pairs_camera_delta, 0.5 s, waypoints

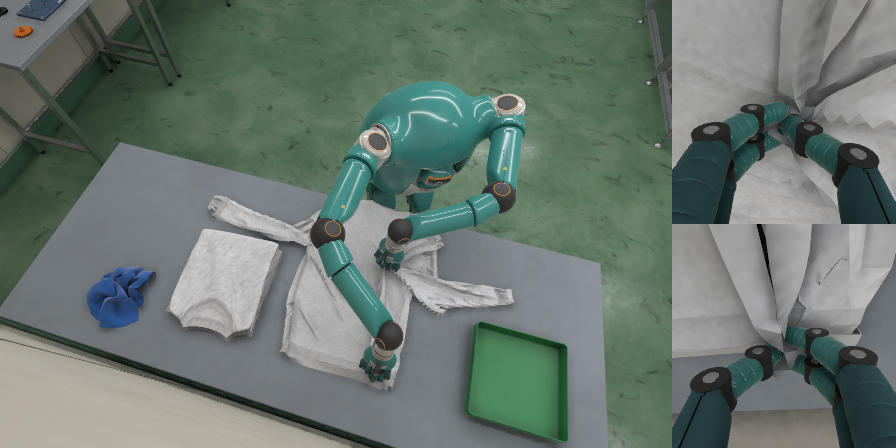R 111 440 1110, -9 68 72, 96 26 -12, 0, tips 0 -7 147, 12 7 148, -12 6 148. L 168 136 1268, -6 50 87, 69 65 -32, 0, tips 0 6 146, 12 -5 147, -12 -5 147. Base. Camera 1218, 1 -47 -88

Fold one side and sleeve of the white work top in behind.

R: position x=-2 y=+0 z=+3 rotation rx=+0.8 ry=-0.1 rz=-0.4 thumb thumb_x=+0 thumb_y=+11 thumb_z=-5 index index_x=+0 index_y=-9 index_z=-4 middle middle_x=+0 middle_y=-9 middle_z=-4 | L: position x=-3 y=+1 z=+4 rotation rx=+0.1 ry=+0.1 rz=+0.0 thumb thumb_x=+0 thumb_y=-17 thumb_z=-9 index index_x=+0 index_y=+13 index_z=-6 middle middle_x=+0 middle_y=+13 middle_z=-6 | base forward=+0 left=+0 turn_left=+0.0
